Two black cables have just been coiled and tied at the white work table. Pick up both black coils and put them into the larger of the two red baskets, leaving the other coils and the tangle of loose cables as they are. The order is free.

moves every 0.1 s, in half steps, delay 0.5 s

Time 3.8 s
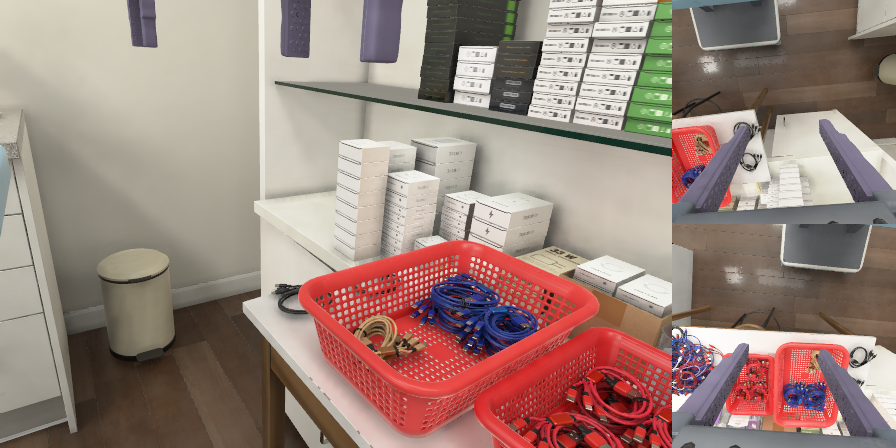C521 R498502318501600500446501584080e432427289 L428502424500600500446500584080e383427367

hold
L503502498500502500500
L508506497500504500500
L518514494500510500500
L530522490500516500494
L543534484500526500500
L557544479500534500497
L566554474500538500500
L569560472500540500497
L569562472499542498500
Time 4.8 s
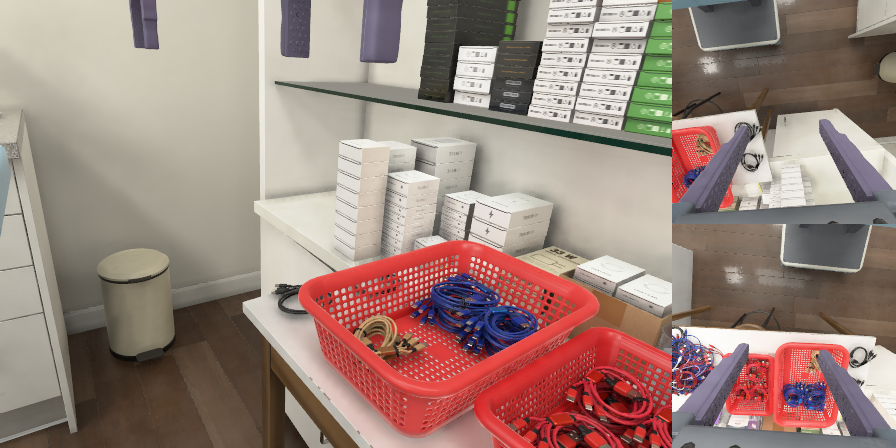C521 R498502318501600500446501584080e432427289 L429503423500600500448500585080e383427367

L568562473499542498497
L566564474499542498500
L565566476500540500497
L562568475502540499500
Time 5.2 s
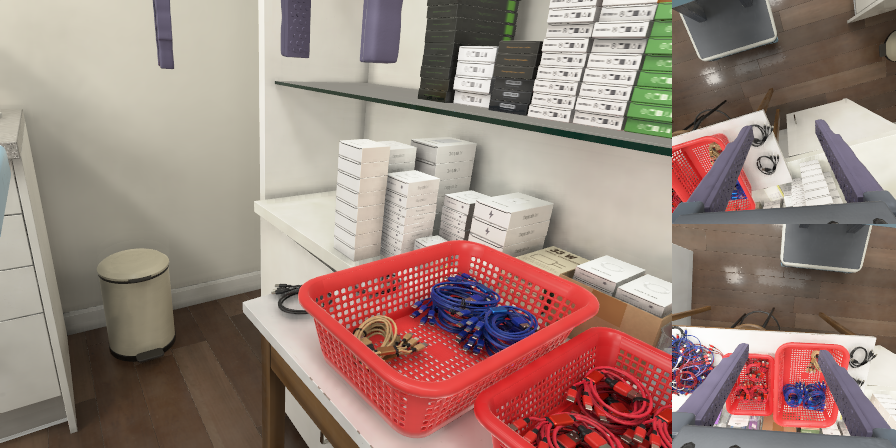C521 R498502318501600500446501584080e432427289 L438510420499600500464500593071e387427371

L562568475500542497496
L560570477499542498500
L559572478499542498497
L555574480500540500500
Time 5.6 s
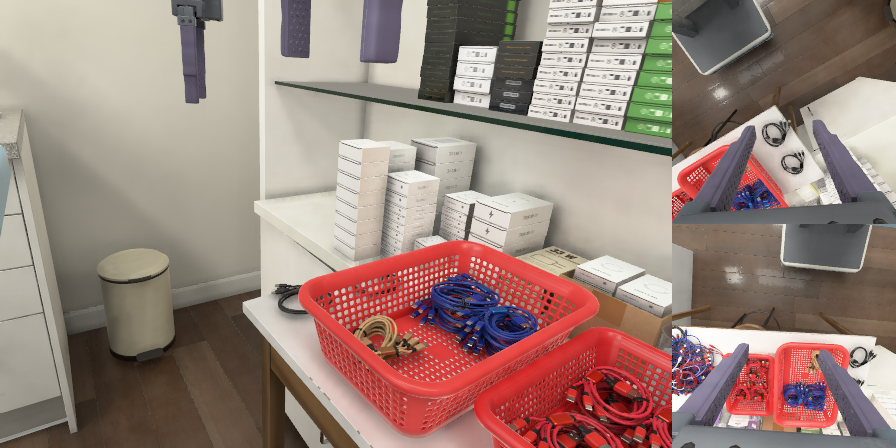C521 R498502318501600500446501584080e432427289 L450521415499600500489500599065e396428376

L554574481502540499497
L551578481500540500500
L551580481499542498497
L548582483499542498500
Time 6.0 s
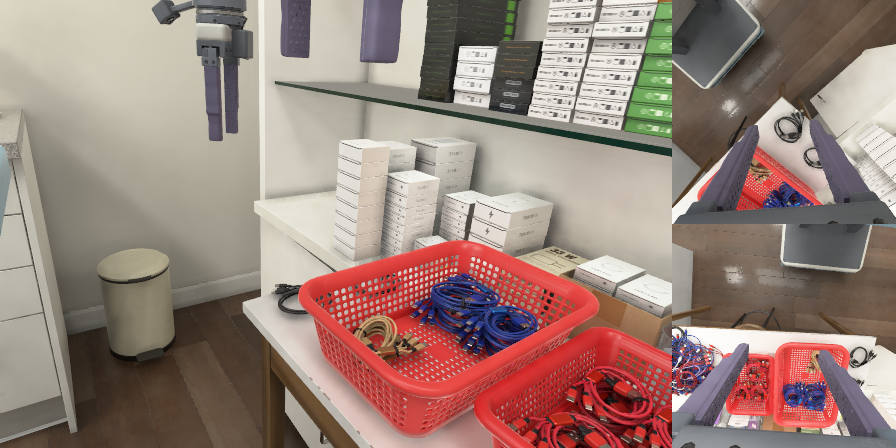C521 R498502318501600500446501584080e432427289 L459531412499600500510500599058e406431380

L545584486500542497497
L537586486502540499500
L531588488502540499497
L525590491500542500500
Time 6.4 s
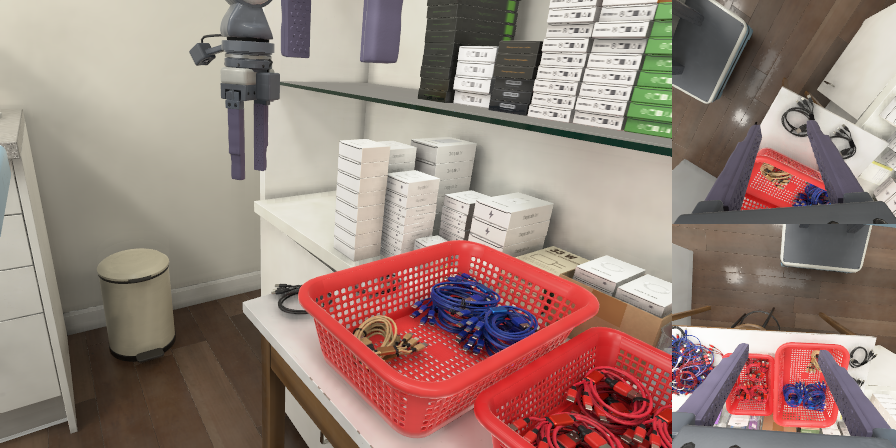C521 R498502318501600500446501584080e432427289 L470546408499600500537500593052e418437384

L521590491499542498500
L515584493499538498500
L511572494499532498497
L506554498500524500500
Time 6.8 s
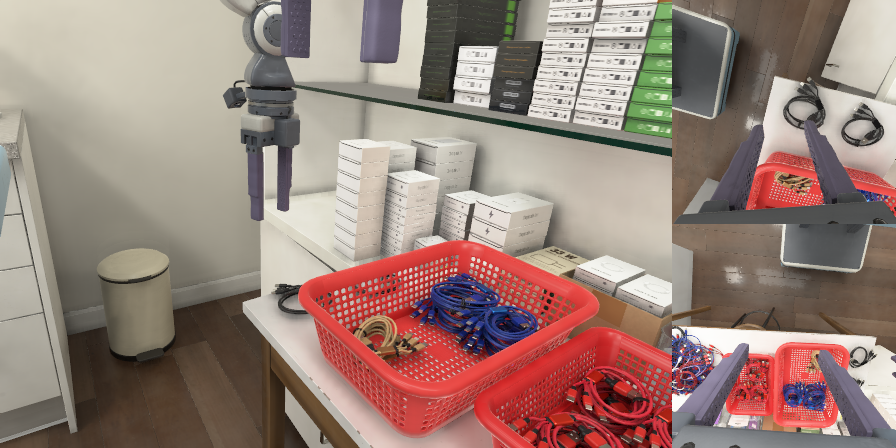C521 R498502318501600500446501584080e432427289 L478561405499600500559500581046e430444386

L504536499502516499500
L502522499
L500510500500504500500
L500504500500502500500
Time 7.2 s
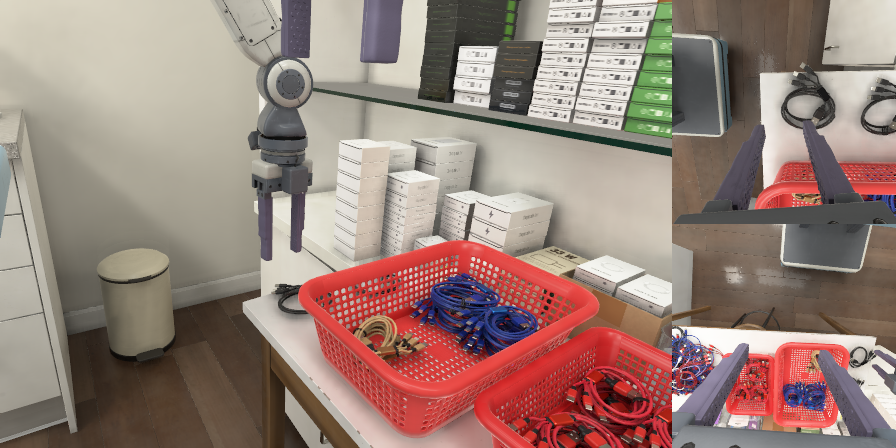C521 R498502318501600500446501584080e432427289 L482576404499600500577500564043e440454388

hold
hold
hold
hold
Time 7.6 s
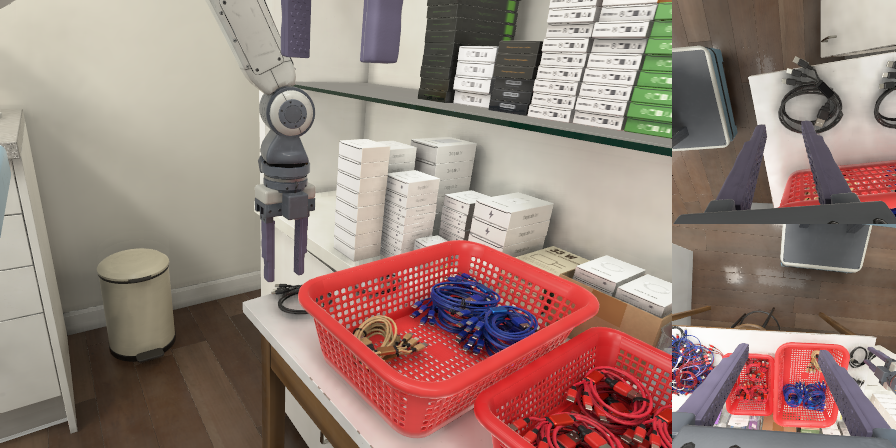C521 R498502318501600500446501584080e432427289 L483584403500600501584500554040e445459389

L497504500
L496508501
L496512501
L497512502
L497512502
L497514502
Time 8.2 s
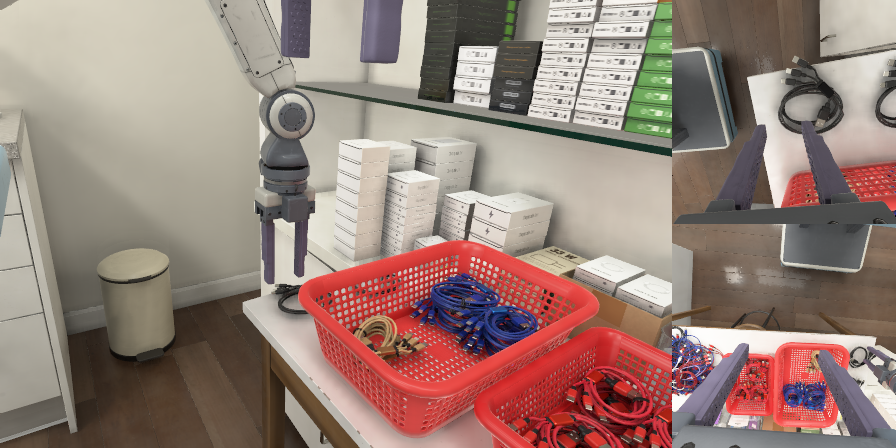C521 R498502318501600500446501584080e432427289 L483585403500600501584500554040e445459389

L497514502
L497514500
L498514501
L498514501500500500497
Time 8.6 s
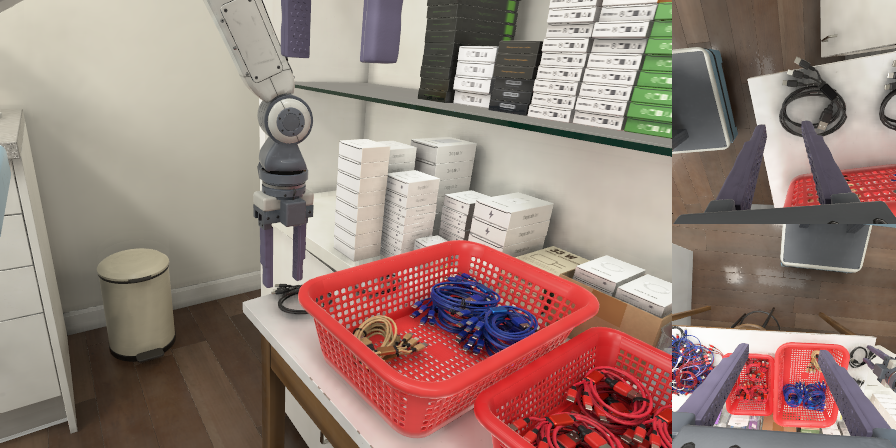C521 R498502318501600500446501584080e432427289 L482586403500600501584500554040e445460390

L498514501
L497514500
L499514498
L499514498
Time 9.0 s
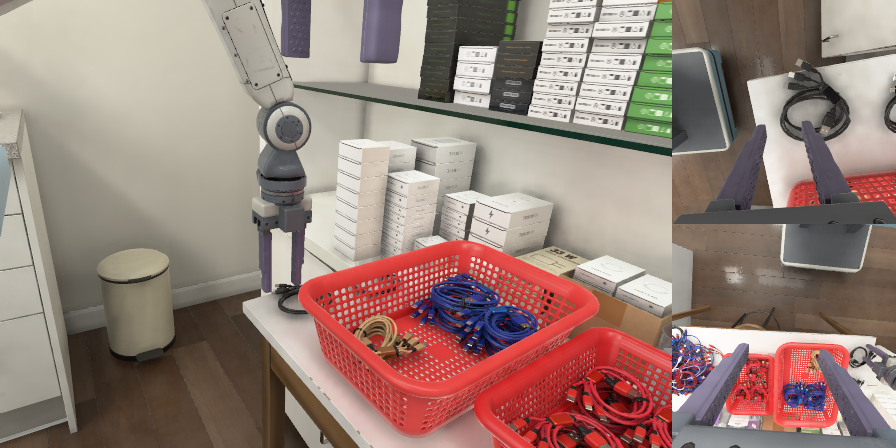C521 R498502318501600500446501584080e432427289 L482589404500600500584500554040e446462390

L500514500
L498514501
L498514501
L498514501
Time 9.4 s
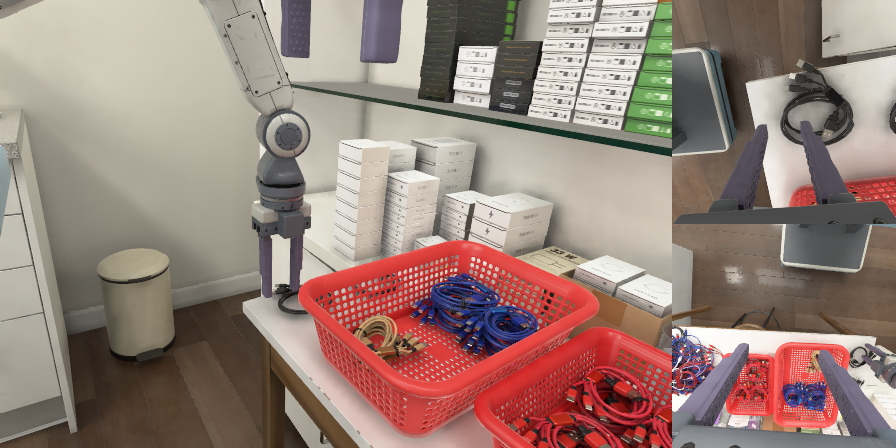C521 R498502318501600500446501584080e432427289 L481591404500600500584500554037e447463391

L500514500
L500514500
L500514500
L500514500
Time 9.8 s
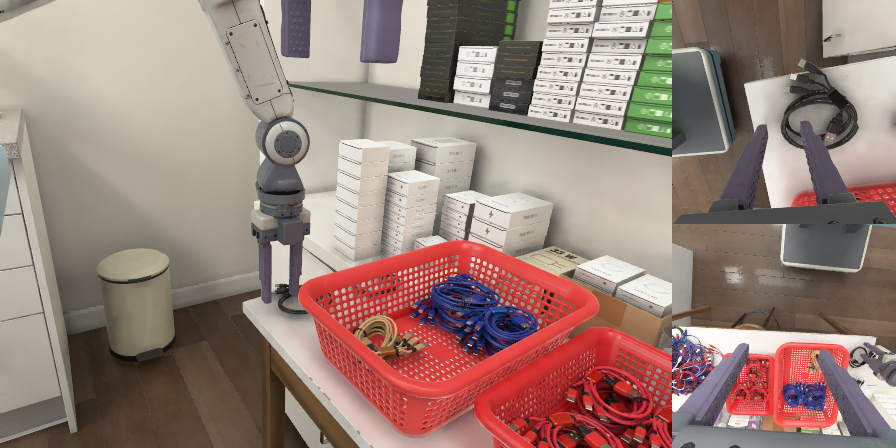C521 R498502318501600500446501584080e432427289 L481594404500600500584500554037e448465391

L500514500
L500512500
L500508500
hold
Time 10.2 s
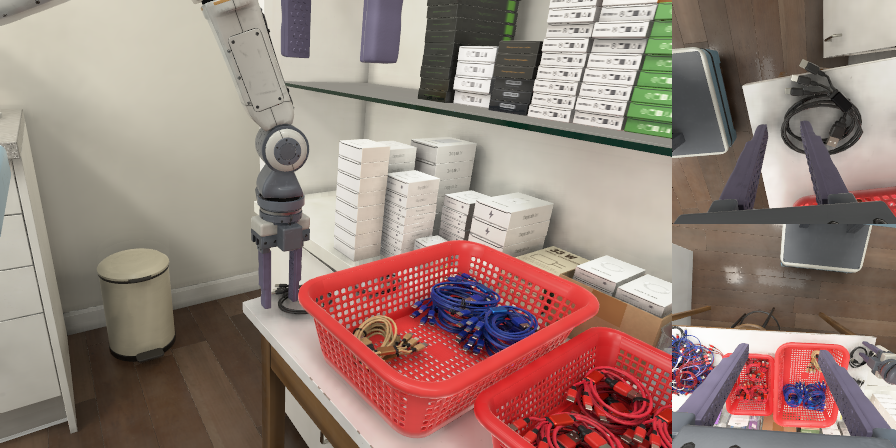C521 R498502318501600500446501584080e432427289 L481596404500600500584500554037e449467392

L500502500
hold
hold
hold
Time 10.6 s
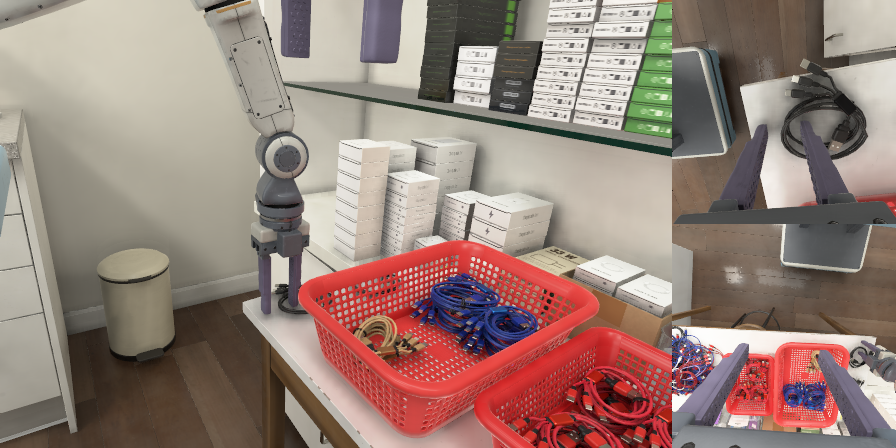C521 R498502318501600500446501584080e432427289 L481599404500600500584500554037e450469392

L500500500499498498494
hold
L500500500500500500494
hold
L500500500500500500494
hold
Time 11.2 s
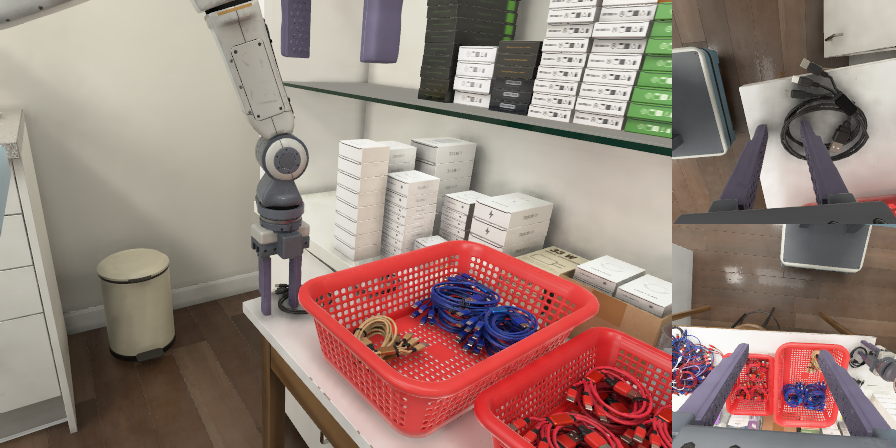C521 R498502318501600500446501584080e432427289 L481599404500600500584500554037e451469392

L499500498500500500494
hold
hold
L500500500500500500504
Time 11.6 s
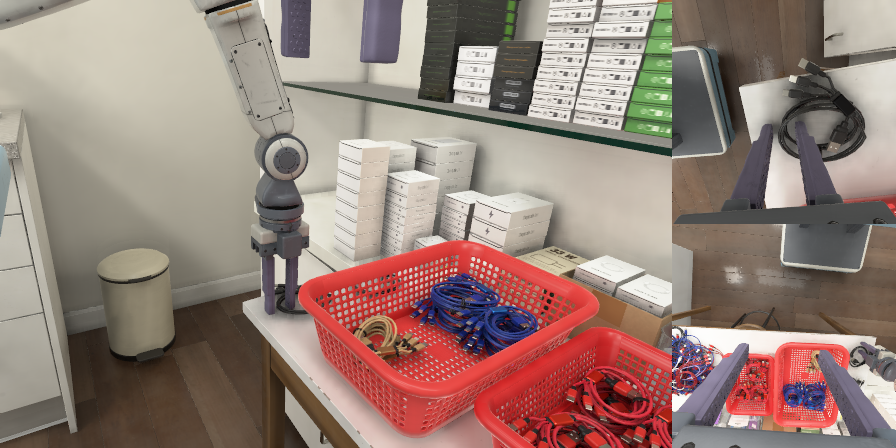C521 R498502318501600500446501584080e432427289 L481599404500600500584500554025e451469392

hold
L500498500500500500504
hold
L500500500500500500504
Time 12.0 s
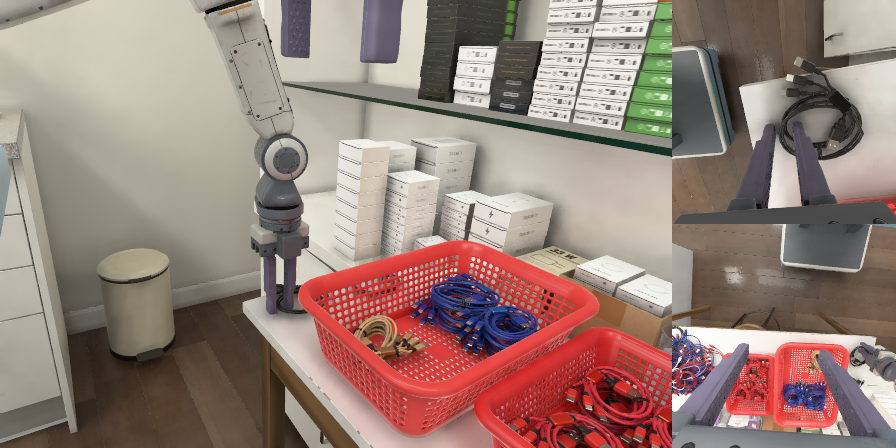C521 R498502318501600500446501584080e432427289 L481599404500600500584500554019e451469392

L500498500
L500492500500500500504
L501480502
L500464500
L502444499500500500504
L503420498
L505404496
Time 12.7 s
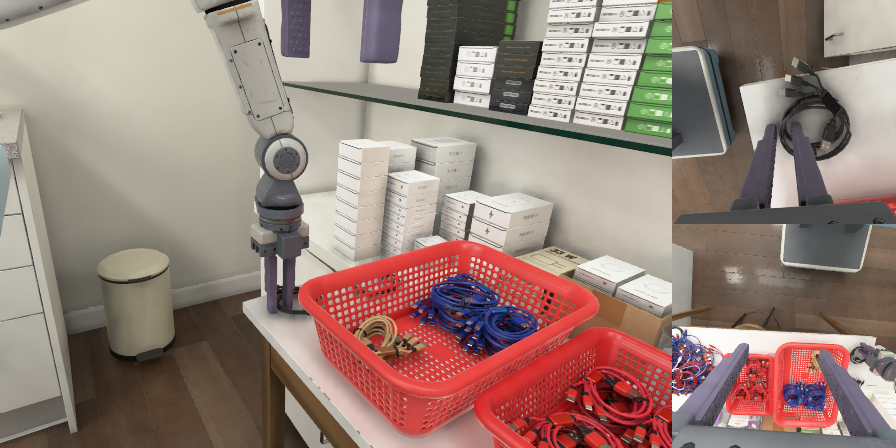C521 R498502318501600500446501584080e432427289 L481599404500600500584500554016e451469392

L509394495
L514394489498500501504
L526398478
L537404466
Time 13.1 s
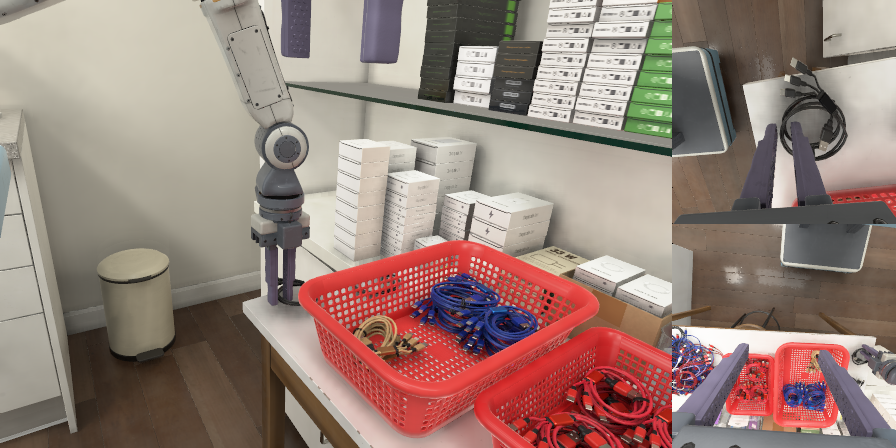C521 R498502318501600500446501584080e432427289 L481594404500600500584500554015e448465392

L550418457
L561432448
L572452440
L577468433
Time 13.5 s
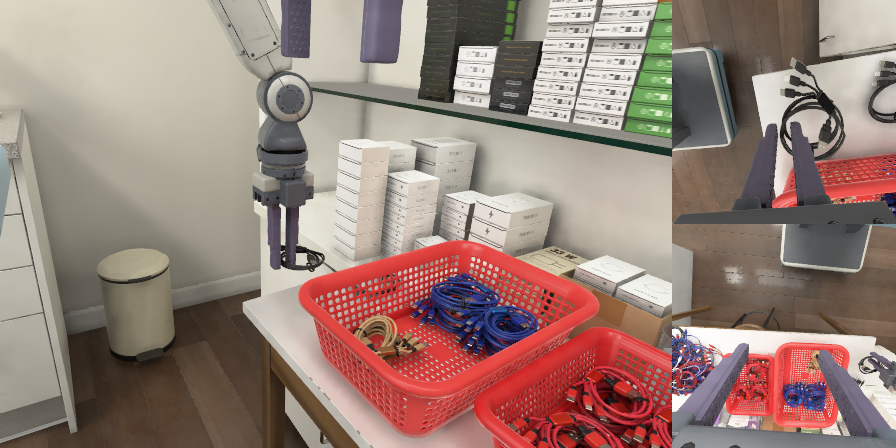C521 R498502318501600500446501584080e432427289 L483577403500600500584500554014e441454388

L578484428
L578492425
L580502423
L581510425
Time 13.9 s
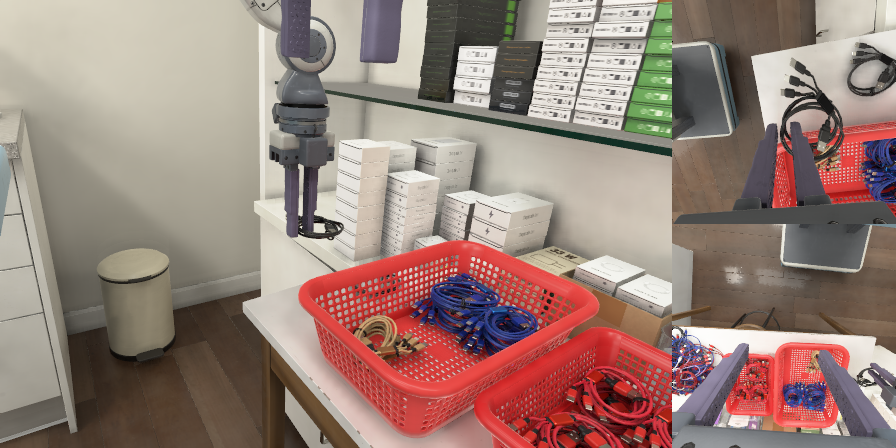C521 R498502318501600500446501584080e432427289 L490562396500600500584500554014e438449382

L581520428
L579530429
L574542433
L568552438
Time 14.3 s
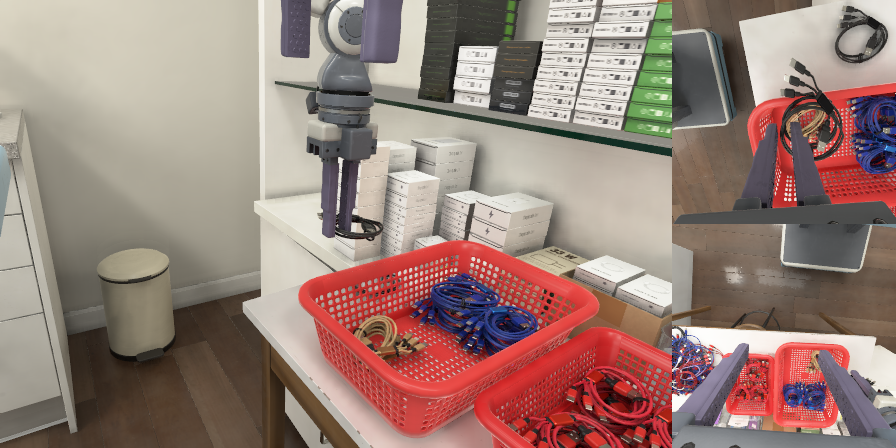C521 R498502318501600500446501584080e432427289 L504557384499600500584501554014e443454376

L552556453
L537552466
L522542483
L511528491
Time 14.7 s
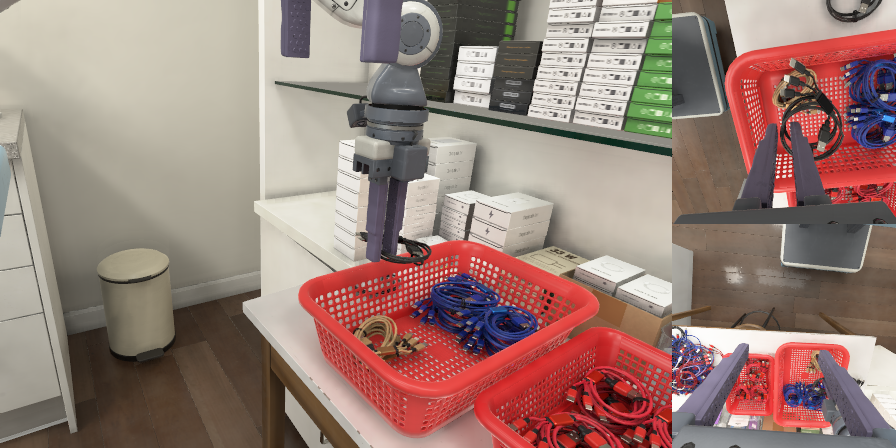C521 R498502318501600500446501584080e432427289 L518560372499600500584501554014e452464369

L506516498
L502506499
hold
hold
